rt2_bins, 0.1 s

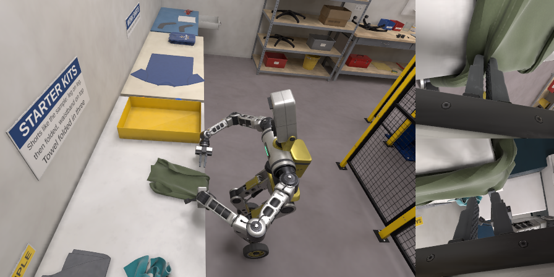R 458 -74 860, 8 88 -48, -100 9 0, 18. L 472 141 832, 1 -56 -83, 1 -83 56, 6. Base. Camera 584 882 2010, -10 -72 -68, -99 4 11

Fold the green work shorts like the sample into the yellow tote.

0 125 120 132 125 128 128 178 128 128 128 128 128 128 245 128 128 128
